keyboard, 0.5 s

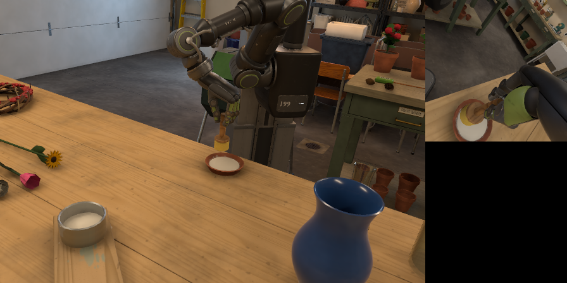R 52 339 841, -1 100 1, 100 1 -5, 9, tips 17 38 114, 25 64 113, 6 62 115, -11 57 112, -28 59 99. Camera 471, 3 44 90, 100 -7 0

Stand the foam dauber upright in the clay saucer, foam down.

> d13 f1 s21 q1 x9 thumb 0 6 -2 index 0 -3 -2 middle 0 -1 -1
